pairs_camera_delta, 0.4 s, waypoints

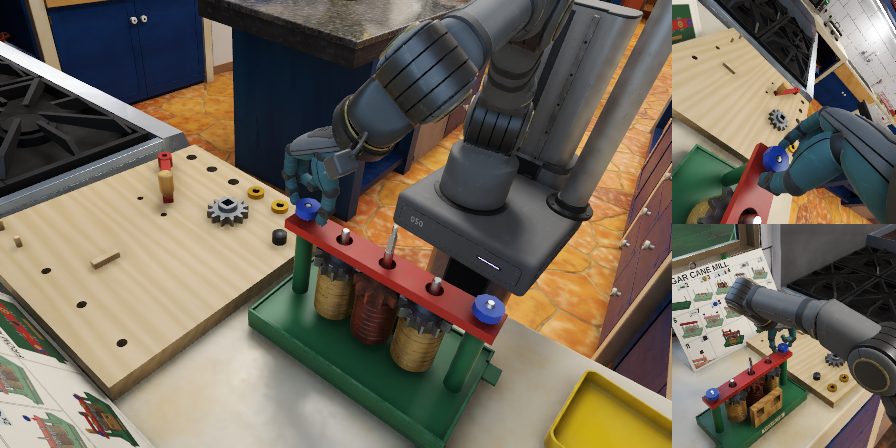R -32 -21 525, -12 79 61, -69 -50 52, 21, tips 13 16 105, 12 63 106, 6 36 62. Base. Camera 471, 11 -79 -61

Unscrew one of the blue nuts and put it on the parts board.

position x=+0 y=+0 z=+0 rotation rx=+0.1 ry=+0.1 rz=+0.1 grip=-5 thumb thumb_x=-1 thumb_y=+5 thumb_z=+0 index index_x=+0 index_y=-6 index_z=+0 middle middle_x=+0 middle_y=+0 middle_z=+0 | base forward=+0 left=+0 turn_left=+0.0
